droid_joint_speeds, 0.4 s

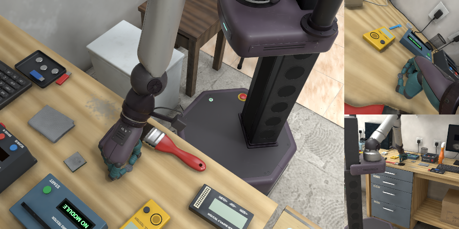R joints -37 51 10 101 28 -9 -35, 440 405 -4, 0 0 -100, 69 73 0, 6, tips 17 31 106, 18 61 108, 6 43 74, -10 40 66, -21 39 60. Torso joints 650. Camera 380 781 719, -7 -58 -81, -99 11 1

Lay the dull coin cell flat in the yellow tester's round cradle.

[-0.01, -0.03, -0.01, 0.01, 0.01, 0.02, 0.00, 1.00, 0.000, 0.013, -0.004, 0.000, -0.007, -0.004, 0.000, 0.000, -0.012, 0.001, 0.000, -0.012, 0.002, -0.001, -0.008, 0.000]
